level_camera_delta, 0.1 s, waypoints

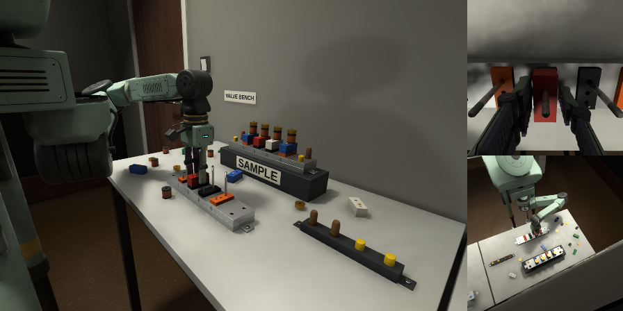R -97 259 602, 0 100 0, 65 0 -76, 33. Base. Camera 1175, 0 32 95, 100 -1 0

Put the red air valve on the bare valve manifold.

R500500500500500500508 B499500500
